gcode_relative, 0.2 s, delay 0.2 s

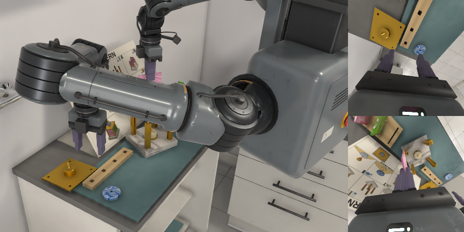R 552 -23 246, 0 0 -100, -93 37 0, 3. L 454 296 155, 0 0 -100, -86 -50 0, 60. Camera -307 769 824, 58 -62 -53, -71 -70 6

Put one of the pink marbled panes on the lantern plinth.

T1 G91 G1 X-1.7 Y5.2 Z-6.0 A0.4 B-0.1 C2.1 S0.2
T2 G91 G1 X0.0 Y0.1 Z0.0
